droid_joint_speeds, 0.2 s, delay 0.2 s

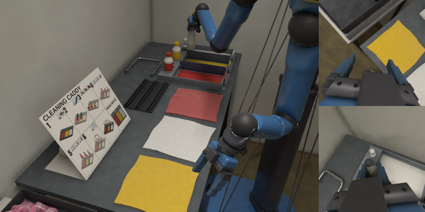R joints 90 27 86 3 -72 -4, 95 -870 1025, 5 -67 -74, -100 -8 0, 30. L joints 30 -11 132 11 -92 -18, 417 360 979, 50 7 -86, 14 -99 0, 94. Torso joints 740. Base. Camera 689 977 1708, -17 -81 -56, -98 20 0

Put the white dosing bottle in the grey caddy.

[-0.08, 0.26, -0.44, -0.05, 0.19, 0.07, 1.00, 0.00, 0.00, 0.00, 0.00, 0.00, 0.00, 0.00, 0.000, 0.000, 0.000, 0.00]
